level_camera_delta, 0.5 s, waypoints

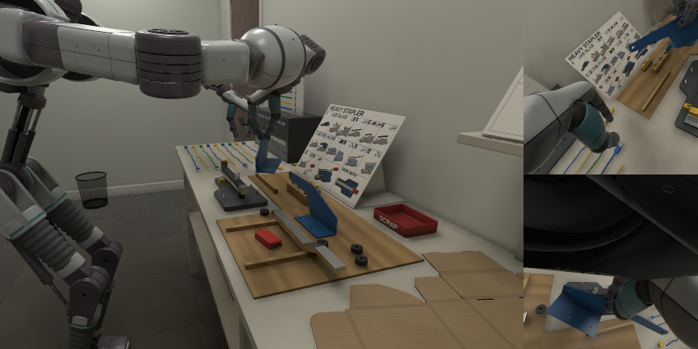R 7 174 980, 0 100 0, -98 0 22, 0, tips 22 48 153, 30 66 155, 7 66 155. L -79 228 1294, 0 100 0, -99 0 12, 13, tips 22 -35 153, 23 -82 155, 8 -54 93. Camera 385, 0 30 96, 100 0 0

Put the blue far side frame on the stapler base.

R436538534492429504500t500519493i499487494m500494497 L500500500500500500501t500500500i500500500m500500500
